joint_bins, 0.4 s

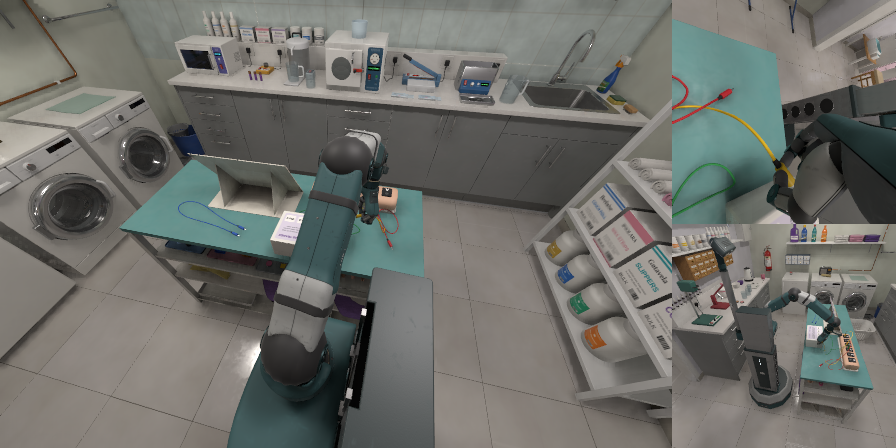R joints 96 47 78 78 132, 25 -522 155, 44 -10 -89, -52 78 -34, 1, tips 18 34 106, 19 56 108, 7 45 63. Torso joints 668. Base. Head -76 49. Camera -41 97 818, 16 -64 -75, -97 -25 0

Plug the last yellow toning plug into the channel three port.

105 137 95 139 78 1 128 127 128 128 129 128 128 128 128 128 128 128 128 128 128
